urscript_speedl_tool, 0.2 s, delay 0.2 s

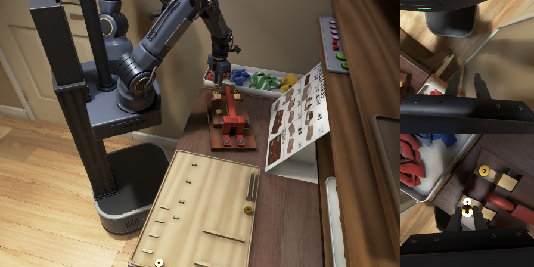R 104 740 1093, 0 100 -1, 53 -1 -85, 24. L -125 663 1304, 0 100 0, -40 0 92, 30. Base. Camera 1601, 2 70 71, 100 -3 0

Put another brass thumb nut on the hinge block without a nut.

speedl(in_tool([0.001, 0.002, 0.024, 0.00, 0.00, 0.00]), a=5) # right
rq_move(255) # right
speedl(in_tool([0.000, 0.000, 0.000, 0.00, 0.00, 0.00]), a=5) # left
rq_move(185) # left
set_base([0.000, 0.000, 0.00])
